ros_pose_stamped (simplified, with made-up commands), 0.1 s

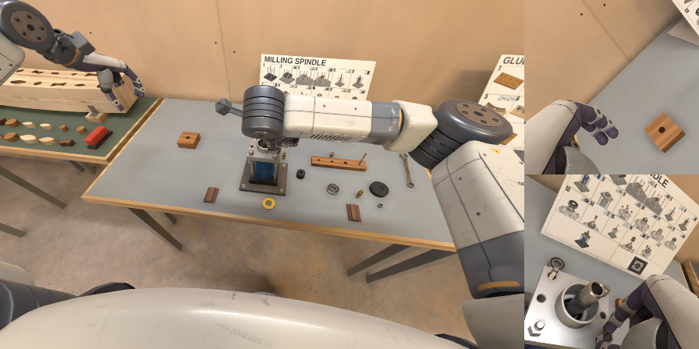R 498 17 171, 2 -1 -100, 93 -36 2, 1, tips 16 36 124, 16 59 125, 7 45 63, -10 43 56, -22 42 50. L 569 452 258, 0 0 -100, -99 17 0, 61, tips 15 -9 124, 24 -84 125, 6 -85 125, -10 -40 66, -22 -39 60. Camera 123 9 548, 61 8 -79, 13 -99 0
right_pose: {position: {x: 0.4975, y: 0.0167, z: 0.1707}, orientation: {x: 0.823, y: 0.567, z: 0.004, w: 0.011}}
right_gripper: {position: 0.0009}
right_thumb: {thumb_x: 0.0156, thumb_y: 0.0360, thumb_z: 0.1242}
right_index: {index_x: 0.0157, index_y: 0.0586, index_z: 0.1254}
right_middle: {middle_x: 0.0069, middle_y: 0.0451, middle_z: 0.0633}
right_ring: {ring_x: -0.0102, ring_y: 0.0428, ring_z: 0.0558}
right_little: {little_x: -0.0220, little_y: 0.0420, little_z: 0.0504}
left_pose: {position: {x: 0.5693, y: 0.4520, z: 0.2576}, orientation: {x: 0.644, y: -0.765, z: -0.002, w: 0.001}}
left_gripper: {position: 0.0608}
left_thumb: {thumb_x: 0.0151, thumb_y: -0.0089, thumb_z: 0.1242}
left_index: {index_x: 0.0235, index_y: -0.0844, index_z: 0.1254}
left_middle: {middle_x: 0.0065, middle_y: -0.0848, middle_z: 0.1253}
left_ring: {ring_x: -0.0098, ring_y: -0.0398, ring_z: 0.0659}
left_little: {little_x: -0.0215, little_y: -0.0393, little_z: 0.0599}

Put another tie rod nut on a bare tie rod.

right_pose: {position: {x: 0.4973, y: 0.0176, z: 0.1697}, orientation: {x: 0.859, y: 0.512, z: 0.003, w: 0.011}}
right_gripper: {position: 0.0000}
right_thumb: {thumb_x: 0.0178, thumb_y: 0.0501, thumb_z: 0.1193}
right_index: {index_x: 0.0177, index_y: 0.0450, index_z: 0.1205}
right_middle: {middle_x: 0.0069, middle_y: 0.0450, middle_z: 0.0631}
right_ring: {ring_x: -0.0107, ring_y: 0.0423, ring_z: 0.0565}
right_little: {little_x: -0.0216, little_y: 0.0420, little_z: 0.0504}
left_pose: {position: {x: 0.5699, y: 0.4524, z: 0.2578}, orientation: {x: 0.644, y: -0.765, z: -0.001, w: 0.001}}
left_gripper: {position: 0.0605}
left_thumb: {thumb_x: 0.0149, thumb_y: -0.0084, thumb_z: 0.1242}
left_index: {index_x: 0.0233, index_y: -0.0850, index_z: 0.1254}
left_middle: {middle_x: 0.0065, middle_y: -0.0847, middle_z: 0.1252}
left_ring: {ring_x: -0.0099, ring_y: -0.0397, ring_z: 0.0659}
left_little: {little_x: -0.0213, little_y: -0.0393, little_z: 0.0599}
